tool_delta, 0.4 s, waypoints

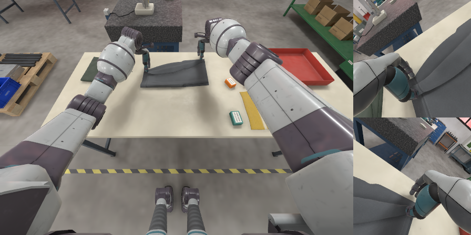R 187 587 862, 1 99 -11, -5 11 99, 40, tips 21 28 153, 30 88 154, 5 89 154. L -216 592 729, 1 98 -20, 4 -20 -98, 41, tips 21 -27 153, 30 -88 154, 6 -89 154. Base. Head 0 62. Camera 632, 0 88 47, 100 0 0

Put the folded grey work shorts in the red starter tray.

R498534496481499500501t500500500i500501500m501501500 L504464492524501500501t500501500i500500500m500500501 B500500500 E499500
